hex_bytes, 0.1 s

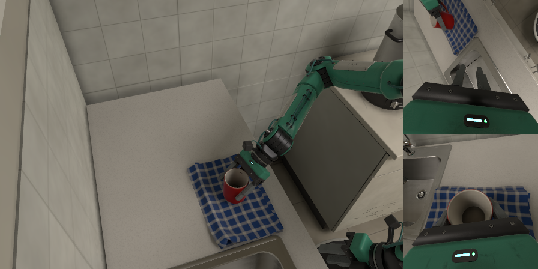R 102 893 564, -66 64 -39, -51 0 86, 79. L 320 797 309, -55 75 36, 61 66 -43, 28. Camera 973, 1 75 66, 100 -1 0

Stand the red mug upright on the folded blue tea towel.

800800800800800800757800800800800800800BE9
